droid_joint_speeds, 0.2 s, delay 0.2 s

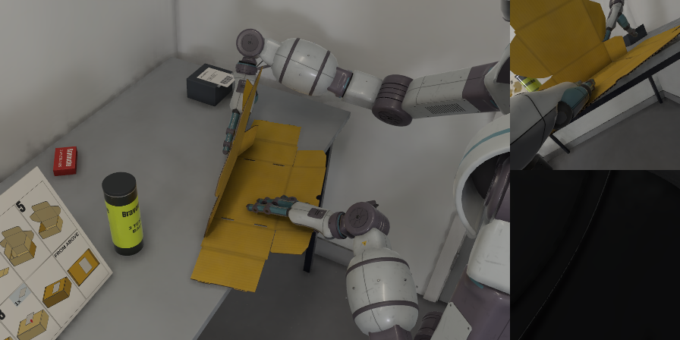R joints 69 25 -24 67 70 -102 -83, 788 -247 838, 1 -5 -100, -20 98 -6, 119, tips -2 -32 139, 31 176 121, 6 190 126. L joints 24 23 -51 125 -34 -73 60, 513 -5 747, 36 -1 -93, -93 -3 -36, 33, tips 66 -130 91, 37 -176 121, 7 -189 126. Torso joints 472. Base. Camera 172 929 1810, 33 -68 -65, -88 -47 4

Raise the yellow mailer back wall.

[0.00, 0.00, 0.00, 0.01, 0.00, 0.00, 0.00, 0.00, 0.000, 0.000, 0.000, 0.000, 0.000, 0.000, 0.000, 0.000, 0.000, 0.00, 0.00, 0.00, 0.00, 0.00, 0.00, 0.00, 0.85, 0.000, 0.000, 0.000, 0.003, -0.005, -0.004, -0.005, -0.004, -0.003, 0.000, 0.000, 0.000, 0.00]
